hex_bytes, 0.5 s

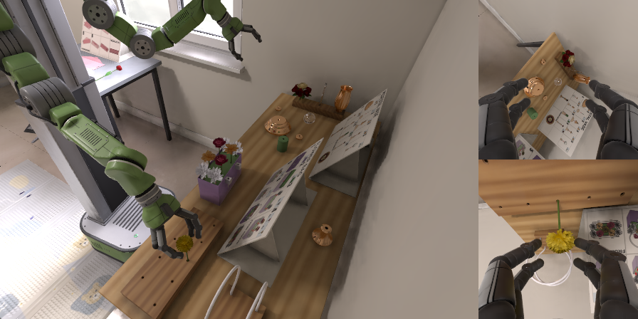R -133 633 326, 49 80 -35, 58 0 82, 50, tips 19 -33 147, 18 33 147, -18 33 146, -18 -33 146. L 49 440 1164, 64 74 18, 71 -67 21, 95, tips 18 56 147, 18 -55 147, -18 -55 147, -18 55 147. Base. Camera 1535, 1 70 71, 100 -2 0

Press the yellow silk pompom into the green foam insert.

800800800800800800D638008567F78007AD7FA80071F8008008E68038008008008008008003E2800800800800800800800800800800800800800800800
